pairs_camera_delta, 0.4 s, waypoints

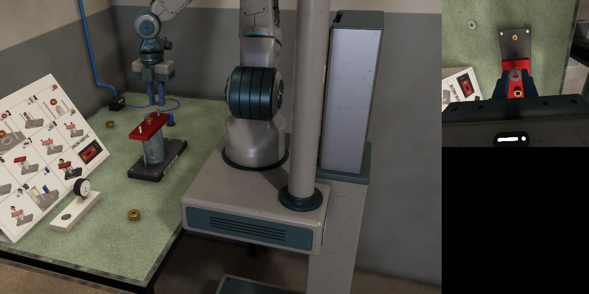R -187 -135 1207, 3 86 50, 95 13 -29, 21. Base. Camera 671, -5 -86 -50

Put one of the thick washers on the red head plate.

position x=+0 y=+11 z=+4 rotation rx=+0.0 ry=-0.1 rz=+0.0 grip=-5 | base forward=+0 left=+0 turn_left=+0.0
